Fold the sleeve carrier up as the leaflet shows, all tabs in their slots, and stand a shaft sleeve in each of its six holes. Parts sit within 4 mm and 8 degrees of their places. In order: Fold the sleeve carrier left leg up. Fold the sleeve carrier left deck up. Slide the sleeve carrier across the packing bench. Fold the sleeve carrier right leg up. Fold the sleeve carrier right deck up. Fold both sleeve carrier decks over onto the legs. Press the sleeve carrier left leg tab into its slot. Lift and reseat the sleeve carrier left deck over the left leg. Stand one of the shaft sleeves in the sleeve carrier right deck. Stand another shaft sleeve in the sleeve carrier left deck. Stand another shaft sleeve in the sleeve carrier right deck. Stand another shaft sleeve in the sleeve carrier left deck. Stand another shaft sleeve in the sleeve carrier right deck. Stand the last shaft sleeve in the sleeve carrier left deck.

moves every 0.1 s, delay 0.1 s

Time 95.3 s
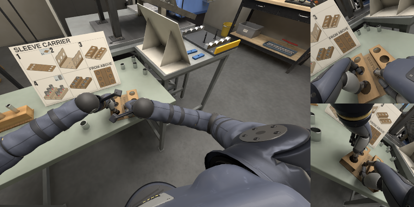C549 R470630341492600501454495588000t533578595i529610621m506541564r490537559l478537554e562612321 L449625350523597507531500405003t515466624i516441625m506456565r491460558l479460552e391580263

L501494502m500499498r499499499l500499499
Rm500500502 L500494502500501500500
L501497501i502509497r499498499l500499499
L501497501l500499499
L501496502i502510496
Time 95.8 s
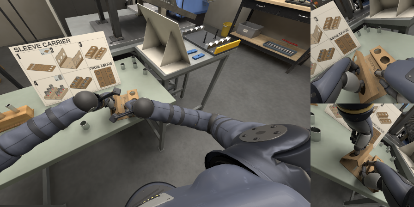C549 R470630341492600501454495589000t533578595i528610621m506540564r490537559l478537554e562612321 L449623350523597507530500405000t515460622i517447623m506455563r490458556l478459551e391579263

Li502512495r500499499
hold
Ri501498501
L503498500
Rm499502502 L500501501500500500500
hold
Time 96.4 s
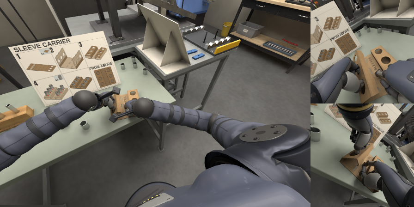C549 R470630341492600501454495589000t533578595i528610621m505540564r490537559l478537554e562612321 L449623350524597507531500405000t516460622i518448623m506455563r490457556l478458551e390579262

Lt503488496r500499500
hold
L500501501500500500500
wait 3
Ri501497500
Rm501500502 Lt502493498i500506498
Lt500499500i500501500
Ri500497501 Lt500501500i500499500
Lt500502500i500498500
Ri499497501 Lt500503500i500497500
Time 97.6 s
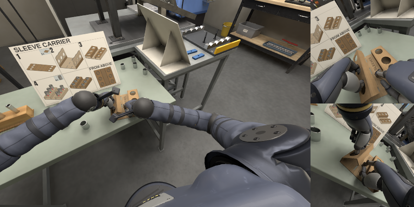C549 R470630341492600501454495589000t533578595i529608621m506540564r490537559l478537554e562612321 L449623350524597508531500405000t516462623i518446624m506455563r490457556l478458551e390579262

Lt500508500i500492500m500500502r500501502l500501501
Ri499498501 Lt500517501i499483501m500502504r500502504l500502504
Lt500514501i498480501m500502507r500503505l501502506
Rm499501501 Li497486501m500501507r500501506l500500504
Ri499499501 Lt500506501i498495501m500500506l500500502
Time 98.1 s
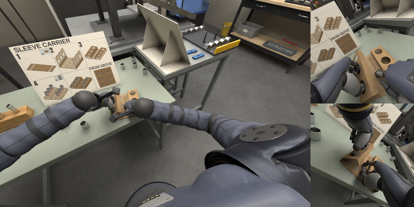C549 R470630341492600501454495589000t533578595i529608621m506540564r490537559l478537554e562612321 L449623350524597508531500405019t515476624i516427625m506457569r490459560l478460555e390579263

L499500502500501500500t500505501m500499504r500499503l500500502
Ri499500501 L498496503500503499500t500506501r500500502
L495490502501504498500i500502500r500500502
Ri499500500 L492485500501502496500t501502500l501500502
Ri500501500 L488482499501500493500t500499500r500501501
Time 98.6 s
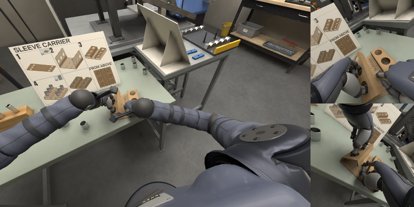C549 R470630341491600501454495588000t533578595i529609622m505540564r490537559l478537554e562612321 L447620350526596508527501404026t515482625i515425626m506456574r490459565l478460558e388577261

L485478498502500492500t500498500r500501501
Ri500501499 L486481498502500493500t500498500l500501501
Ri499501499 L492491500
Rm500501500
hold
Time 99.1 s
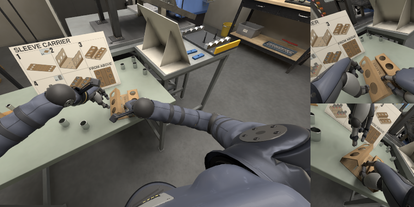C549 R470630341491600501454495589000t533578595i529610621m505540565r490537559l478537554e562612321 L442611349536593511527501404024t515480625i515426625m506456574r490460566l479461560e383576256

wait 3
L499502501
Rm500500501
hold
hold
Lt503498500i500498500m500500501
Lt526485498i500484500m499501512r500500502
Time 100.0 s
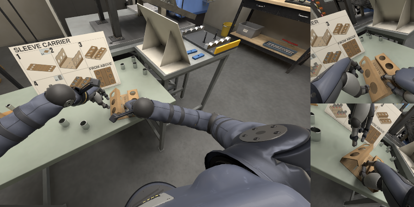C549 R470630341492600501454495588000t533578595i529610621m505540564r490537559l478537554e562612321 L442611349536593511527500404024t516480625i515426625m506456574r490460566l478461560e383576255

Lt547464487i501456491m497475544r499493531l500501511
Lt549446470i508442479m497424547r494454554l493481539
Lt524437457i509453476m499393513r494409537l484441540
Lt496447460i509476483m501415484r496406503l478419513
Ri500500499 Li505491492m501460477r495443483l484437490
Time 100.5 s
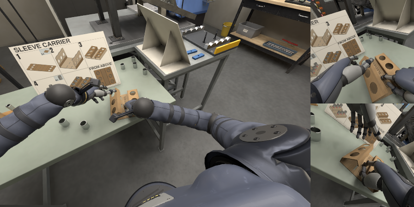C549 R470630341492600501454495588000t533578595i529610621m505540564r490537559l478537554e562612321 L442611349536593511527500404035t570410583i523363603m504358612r484379616l463409604e383576255

Lt491490493i503496496m500495496l496474487
Lt497503505i502504504m500519514r499500500l501493494
Ri500498501m501500500 Lt494511514i503512511m500577518r502545517l503516510
Lt485517517i503525518m501605480r506591498l511560510
Lt476518513m501584446r506592458l518580480
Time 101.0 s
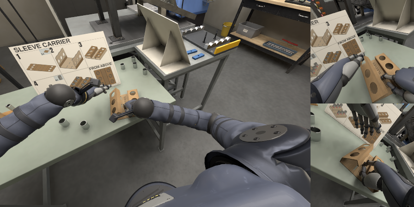C549 R470630341492600501454495588000t533578595i529609621m506540564r490537559l478537554e562612321 L442611349536593511527500404000t553408588i529372612m504424622r486408621l463403602e383576255

Lt480514507r504554438l515560454
Rm499500500 Lt489507501i500509504l510522456
Lt497503501m500500493
Ri500500501 Lt499501501m500499495l500499494
L498503498501503500500t500501501l500500498
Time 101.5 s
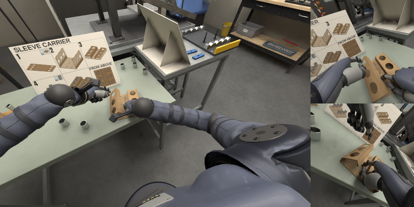C549 R470630341492600501454495588000t533578595i529609621m505540563r490537559l478537554e562612321 L442611349536593511527500404000t533421595i529390621m505460567r490462559l478463556e383576255

Rm500500501 L495506490504509500500t500501500
L493508483505513500500t499501499
Ri500501499 L492508481506514500500t499500499
Ri501502499 L492509483506515500500
L492510484506515500500e488496476
